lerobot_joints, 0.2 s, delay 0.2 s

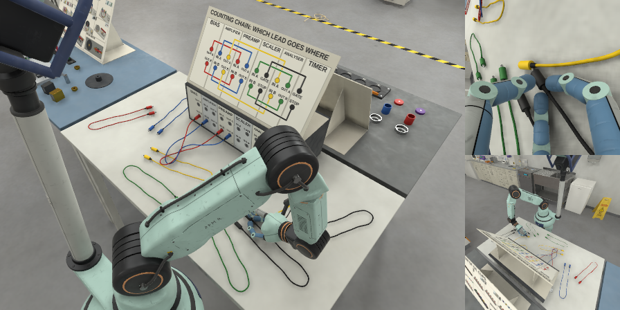R joints 33 44 117 -122 -66 -170, 349 -28 15, 7 83 -55, -4 -55 -83, 14, tips 0 -18 146, 13 5 144, -12 5 145. Torso joints 280. Base. Camera -130 -355 925, 52 46 -72, 66 -75 0
{"j1.pos": 32.6, "j2.pos": 44.4, "j3.pos": 116.7, "j4.pos": -121.9, "j5.pos": -66.1, "j6.pos": -170.1, "grip.pos": 10, "thumb_x.pos": 0.0, "thumb_y.pos": -18.0, "thumb_z.pos": 146.0, "index_x.pos": 12.8, "index_y.pos": 5.4, "index_z.pos": 144.3, "middle_x.pos": -12.4, "middle_y.pos": 5.1, "middle_z.pos": 144.7, "t1.pos": 280.1, "forward.pos": 0.0, "left.pos": 0.0, "turn_left.pos": 0.0}

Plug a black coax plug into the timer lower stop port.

{"j1.pos": 32.6, "j2.pos": 44.5, "j3.pos": 116.8, "j4.pos": -121.8, "j5.pos": -65.9, "j6.pos": -170.3, "grip.pos": 10, "thumb_x.pos": 0.0, "thumb_y.pos": -19.4, "thumb_z.pos": 146.6, "index_x.pos": 4.0, "index_y.pos": 2.4, "index_z.pos": 143.7, "middle_x.pos": -4.9, "middle_y.pos": 3.0, "middle_z.pos": 144.0, "t1.pos": 279.9, "forward.pos": -0.1, "left.pos": 0.0, "turn_left.pos": 0.0}
